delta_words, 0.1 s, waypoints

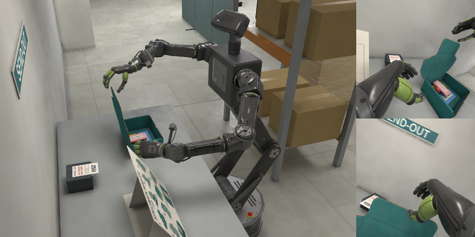R -320 771 1527, -40 81 -43, -79 -55 -28, 47, tips 15 16 124, 21 78 126, 4 78 126, -13 78 122, -28 80 110. L -154 950 1309, -20 52 83, 98 16 14, 56, tips 15 -12 124, 21 -82 126, 4 -82 125, -12 -83 121, -27 -85 109. Base. Camera 1119, -1 53 85, 100 1 0

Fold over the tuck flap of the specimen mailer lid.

R right 1 down 1 tipaway 0 close 1t500500501m500499500r500500500l500500500 L left 29 up 16 near 5 tipaway 6 ccw 6 tipright 2 close 4t500496500i500502500m500502500r500500500l500500500 B500500500
